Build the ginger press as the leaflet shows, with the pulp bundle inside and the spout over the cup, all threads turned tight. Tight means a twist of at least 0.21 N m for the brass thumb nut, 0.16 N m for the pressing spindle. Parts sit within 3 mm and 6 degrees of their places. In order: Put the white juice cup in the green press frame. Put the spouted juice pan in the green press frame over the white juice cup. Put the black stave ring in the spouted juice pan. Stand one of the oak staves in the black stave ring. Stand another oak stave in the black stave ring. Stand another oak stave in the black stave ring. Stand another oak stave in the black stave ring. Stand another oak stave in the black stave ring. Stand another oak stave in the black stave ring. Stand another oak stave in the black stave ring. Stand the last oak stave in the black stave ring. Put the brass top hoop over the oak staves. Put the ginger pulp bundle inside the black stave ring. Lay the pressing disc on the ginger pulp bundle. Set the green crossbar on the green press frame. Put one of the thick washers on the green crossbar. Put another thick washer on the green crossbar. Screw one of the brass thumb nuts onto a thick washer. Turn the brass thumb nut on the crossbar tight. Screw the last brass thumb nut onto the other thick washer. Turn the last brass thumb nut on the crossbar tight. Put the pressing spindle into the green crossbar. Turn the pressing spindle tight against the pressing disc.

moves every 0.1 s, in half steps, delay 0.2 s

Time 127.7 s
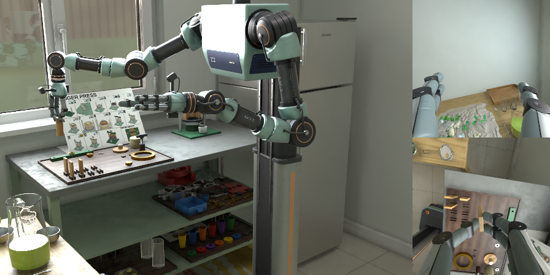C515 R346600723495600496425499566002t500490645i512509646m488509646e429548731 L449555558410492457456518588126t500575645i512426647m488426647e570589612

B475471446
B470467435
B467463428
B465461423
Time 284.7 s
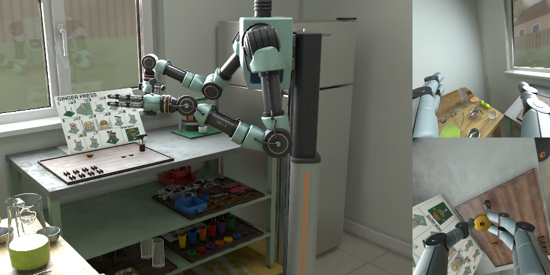C515 R426610798488599502524505403019t500482644i512518646m488518646e507580788 L425567633401492506504518598126t500575645i512426647m488426647e557601621

R503498497
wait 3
B500499496
B501495484
B503490466
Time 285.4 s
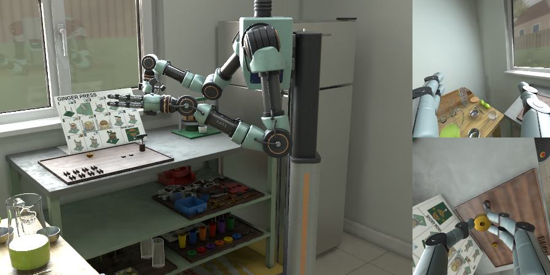C515 R426610798488599502523505403019t500482644i512518646m488518646e507580788 L425567633401492506504518598126t500575645i512426647m488426647e557601621

B505485450
B506481437
B506479432
B505478430
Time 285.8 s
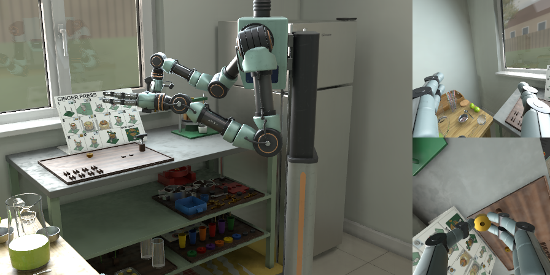C515 R437610816489599504513505401019t500482644i512518646m488518646e514580796 L419567652402491516515517597126t500575645i512426647m488426647e550601625

B505479433
B504483444
B503488457
B502493475
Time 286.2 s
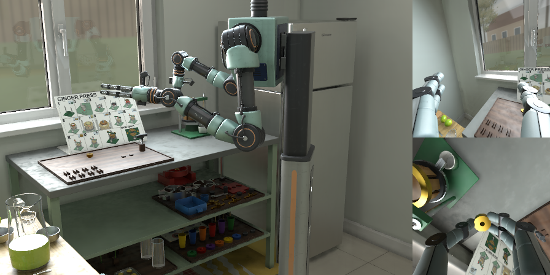C515 R462610848489599505494505400019t500482644i512518646m488518646e534580812 L412567691407492535533518593126t500575645i512426647m488426647e536601638

hold
hold
R500496494
hold
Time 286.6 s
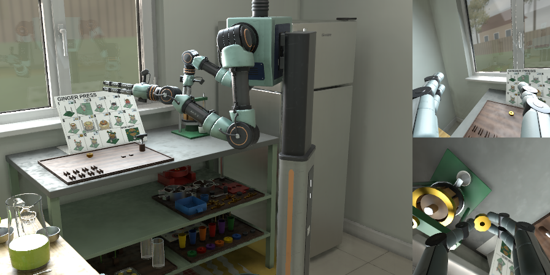C515 R472610856490599506487505401019t500482644i512518646m488518646e544580818 L412567703409492541539518590126t500575645i512426647m488426647e531601644

hold
hold
hold
hold
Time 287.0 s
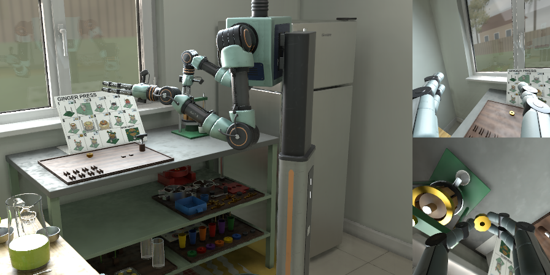C515 R471610856490599506487505401019t500482644i512518646m488518646e543580818 L412567702409491541539518590126t500575645i512426647m488426647e531601644

hold
R514486527500490497500
R529474561500480494500
R543464591500474494500
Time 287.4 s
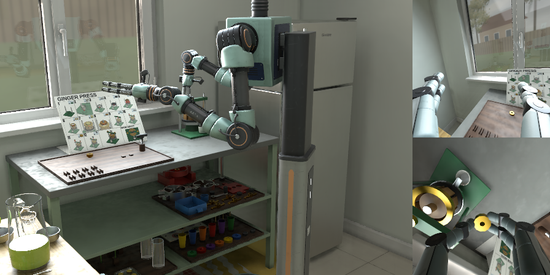C515 R471610856490599506488505401019t500482644i512518646m488518646e543580818 L412567702409492541539518590126t500575645i512426647m488426647e531601644

R548460601498472493500
R553458605499472492500
R554460606499472492500
R553466602498472493500
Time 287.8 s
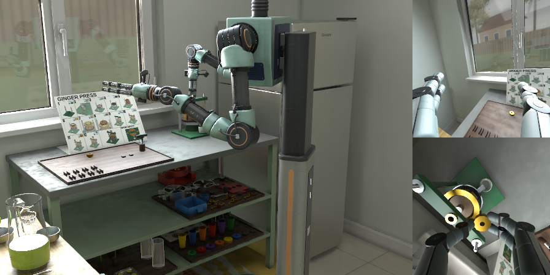C515 R478604872493600504504504400019t500482644i512518646m488518646e545572827 L412567703409491541539518590126t500575645i512426647m488426647e531601644

R551472595498474493500
R542484575500480494500
R530496551500484497500
R517508530501490498500
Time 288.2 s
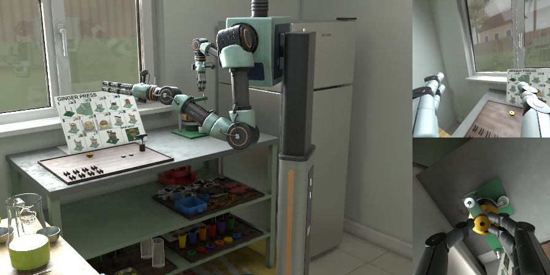C515 R490598895499600500525501403019t500482644i512518646m488518646e543558836 L412567703409492541539518590126t500575645i512426647m488426647e531601644

R508512512
R503508503503498500500
hold
hold
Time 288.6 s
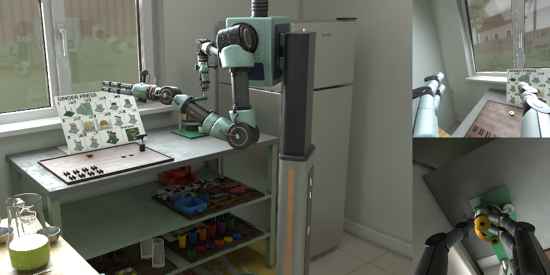C515 R493599901500600500531500405019t500482644i512518646m488518646e540552838 L412567703409492541539518590126t500575645i512426647m488426647e531601644

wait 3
R501494496
hold
hold
R501496496
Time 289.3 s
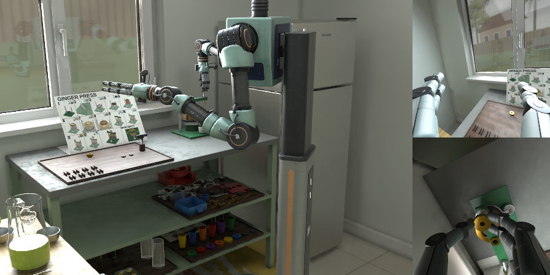C515 R493600902500600501531501405019t500482644i512518646m488518646e541552838 L412567703409492541539518590126t500575645i512426647m488426647e531601644

hold
R501498496
R502502494498500499500
R502506494
R503508497
R503508497m500481492
R503508497
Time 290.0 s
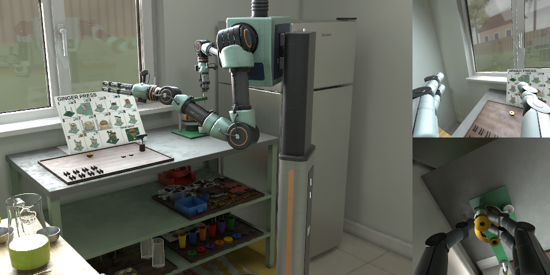C515 R493601901500600500531500405019t500482644i512518646m488518646e540552837 L412567703409492541539518590126t500575645i512426647m488426647e531601644

R501508496
R501508496
R501510496
R503510497
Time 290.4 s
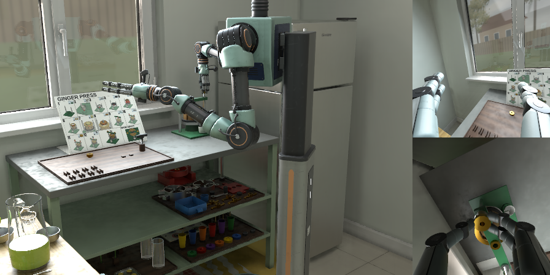C515 R493603901500600500531500405019t500482644i512518646m488518646e540553837 L412567703409491541539518590126t500575645i512426647m488426647e531601644

R503506497
R501502496
R501500496
hold
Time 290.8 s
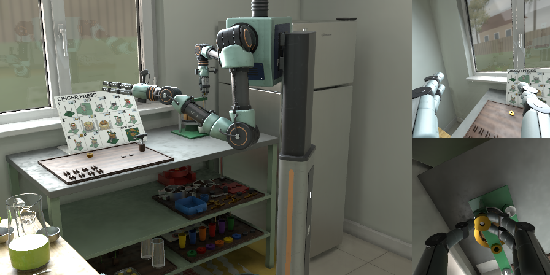C515 R493605902500600500531500405019t500482644i512518646m488518646e540553837 L412567703409492541539518590126t500575645i512426647m488426647e531601644

hold
R502498494500546500500t500521490i500484494m500482493
R504496495500594500500t500518492i500486495m500485494
R504496495500616500500t500517493i500487496m500486495
R504496495500618500500t500516494i500489496m500487495
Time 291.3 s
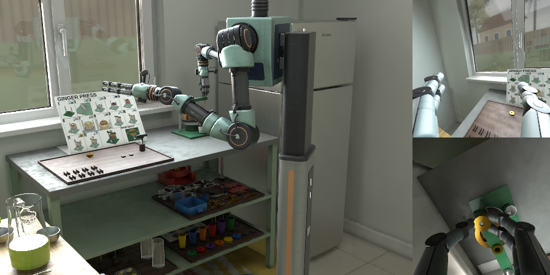C515 R493606902500600500521500402019t500481645i512518646m488517646e540553837 L412567703409492541539518590126t500575645i512426647m488426647e531601644

R504498495500618500500t500515495i500489497m500488496
R502498494500620500500i500490497
R504498493500618500500t500515495m500489496
R504498493500620500500
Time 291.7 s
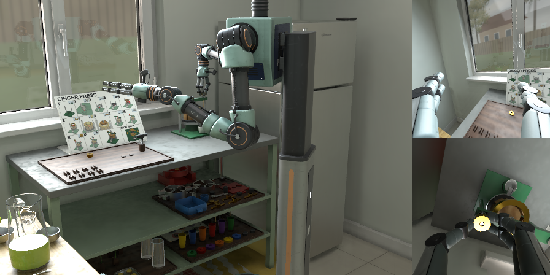C515 R494606902500600500442500418020t500481645i512518646m488518646e540553837 L412567703409492541539518590126t500575645i512426647m488426647e531601644

R502498494500618500500t500515494i500491497
R502498494500618500500
R502498491500620500500
R501498493500620500500
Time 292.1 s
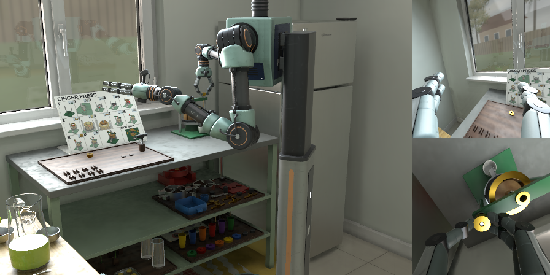C515 R494606901500600500403500478020t500481645i512518646m488518646e541554837 L412567703409492541539518590126t500575645i512426647m488426647e531601644

R501498493500618500500
R501498493500618500500
R501498493500618500500
R500498494500618500500
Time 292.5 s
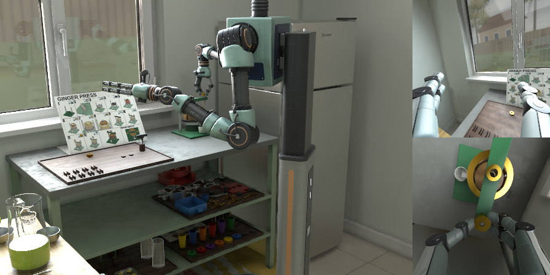C515 R494606901500600500425500566020t500481645i512518646m488518646e541555837 L412567703409492541539518590126t500575645i512426647m488426647e531601644

R500498494500620500500
R500498494499620502500t500513495i500489497
R500498494500620500500
R498498496500624500500
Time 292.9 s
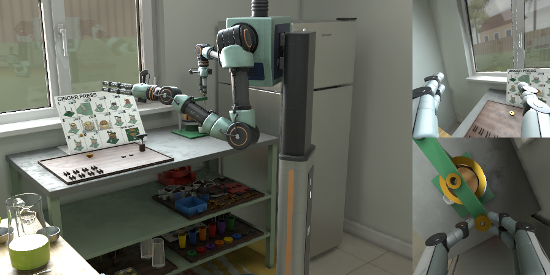C515 R494606901500600500498500600020t500481645i512519646m488518646e541555837 L412567703409492541539518590126t500575645i512426647m488426647e531601644

R498498496500626500500
R500498497500624500500
R500498497500624500500
R500498497500624500500
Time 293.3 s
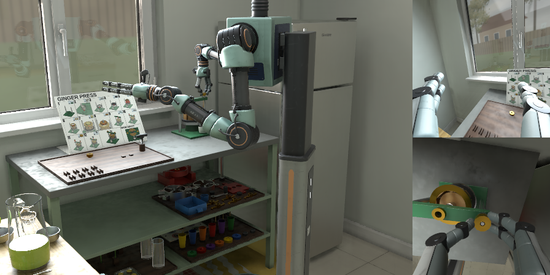C515 R493606901500600500574500567020t500481645i512519646m488518646e541555837 L412567703409491541539518590126t500575645i512426647m488426647e531601644

R501498496500626500500
R503498497500626500500
R503498497500614500500t500509497i500492498m500492498
R501498496500570500500t500503499i500498499m500498499
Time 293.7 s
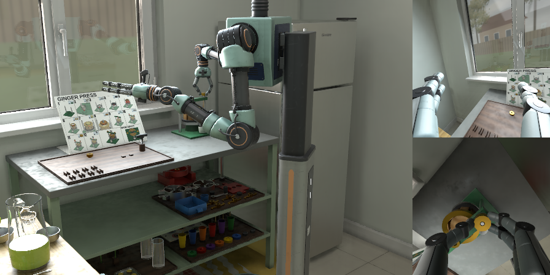C515 R493606901500600500599500485020t500481645i512519646m488518646e540554837 L412567703409492541539518590126t500575645i512426647m488426647e531601644

R501498496500528500500t500499500i500501500m500501500
Rt500498500i500503500m500503500
Rt500497500i500504500m500504500
Ri500504500m500504500
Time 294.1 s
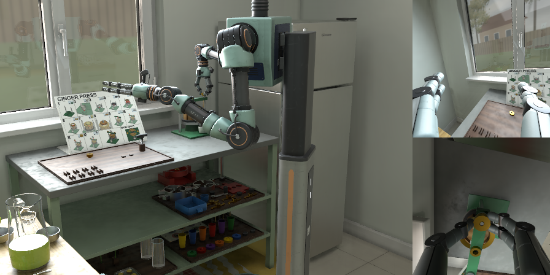C515 R493606901500600500577500437022t500479645i512519646m488519646e540554837 L412567703409491541539518590126t500575645i512426647m488426647e531601644

Rt500498500
Rt500498500i500502500m500502500
Rt500498500
R503496497i500501500m500501500
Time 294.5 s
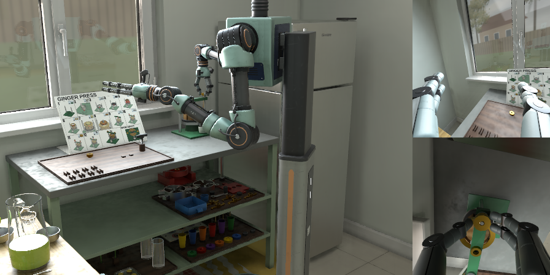C515 R493606901500600500577500437031t500476645i512524646m488524646e540554837 L412567703409492541539518590126t500575645i512426647m488426647e531601644

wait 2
R501498496502452501500
R501498496502404501500
R502498494500380500500
R501496496500380500500
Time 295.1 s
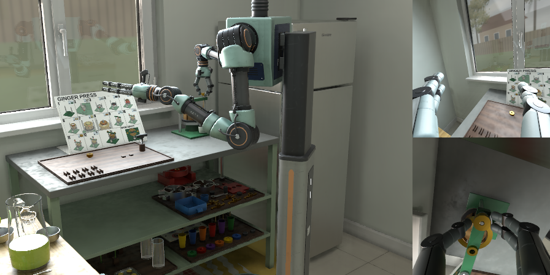C515 R493606901500600500583500445033t500475645i512524646m488524646e540554837 L412567703409492541539518590126t500575645i512426647m488426647e531601644

R502496494500378500500
R502496494500376500500
R504496495500380500500
R503496497500380500500
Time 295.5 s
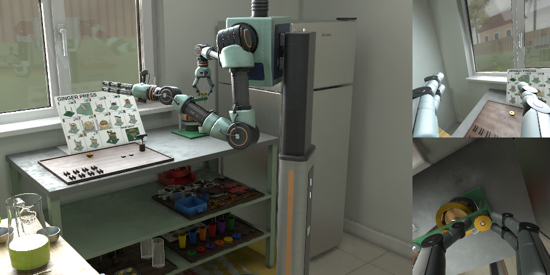C515 R493606901500600500593500537033t500475645i512525646m488524646e541555837 L412567703409492541539518590126t500575645i512426647m488426647e531601644

R503498497500378500500
R504498495500380500500
R504498495500380500500
R504496498500380500500
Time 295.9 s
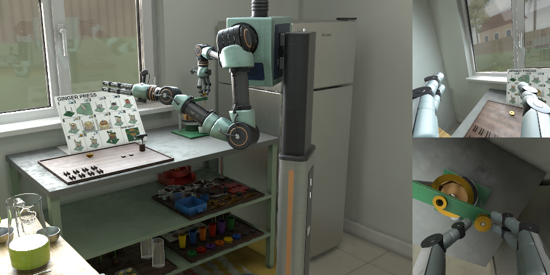C515 R493606901500600500533500594033t500475645i512525646m488524646e541555837 L412567703409491541539518590126t500575645i512426647m488426647e531601644

R504496498499380502500
R504496498499380502500
R504496498502378501500
R501496498502378501500
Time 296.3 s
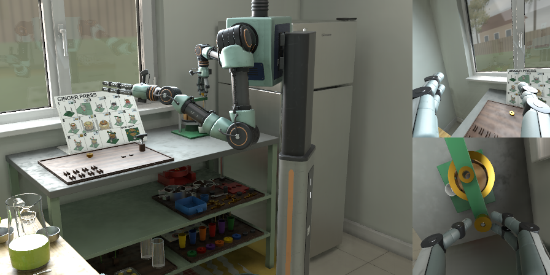C515 R494606901500600499451501587033t500475645i512525646m488524646e541555837 L412567703409491541539518590126t500575645i512426647m488426647e531601644

R501498498500380500500
R501498498500380500500
R501498498500378500500
R501496498500378500500
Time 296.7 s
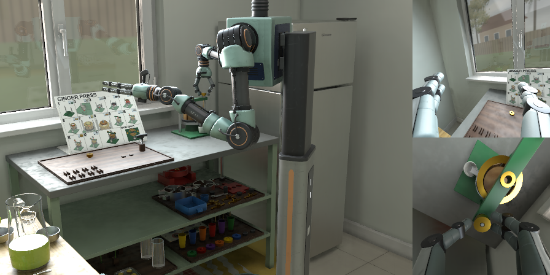C515 R494606901500600499402500520033t500475645i512525646m488524646e541554837 L412567703409491541539518590126t500575645i512426647m488426647e531601644

R501496498500380500500
R501496498502378501500
R500498497502378501500
R500498497500378500500
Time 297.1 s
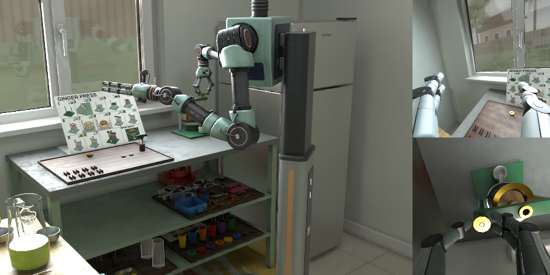C515 R494606901500600499414500448033t500475645i512525646m488524646e540554837 L412567703409492541539518590126t500575645i512426647m488426647e531601644

R500496497500380500500
R498496496502380501500
R500496494502380501500t500501500i500499500m500499500
R501498496500414500500t500504500i500495500m500491500
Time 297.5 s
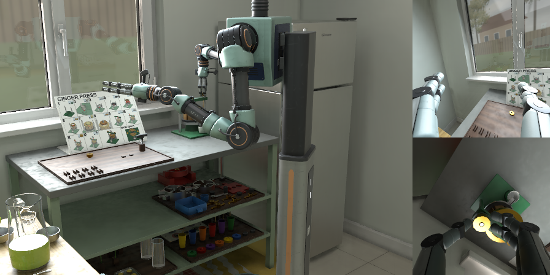C515 R494606902500600499494499400033t500475645i512525646m488524646e540553837 L412567703409492541539518590126t500575645i512426647m488426647e531601644

R503496497500458500500
Rt500504500i500495500m500496500
Rt500504500i500495500
Rt500499500i500495500
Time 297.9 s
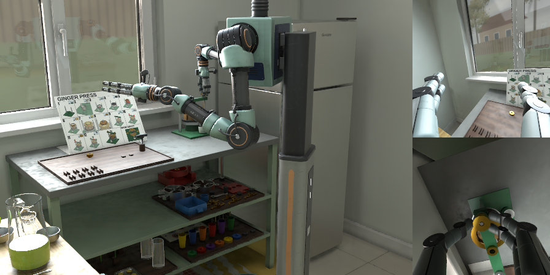C515 R493606901500600500542500409025t500478645i512521646m488518647e540553837 L412567703409491541539518590126t500575645i512426647m488426647e531601644

Rt500502500i500499500m500498500
Rt500507497i500495498m500493498
R501498498500502500500t500512496i500493497m500491497
R503498497500534500500
R503498497501580498500i500492498
R503498497501612498500t500511497m500492498
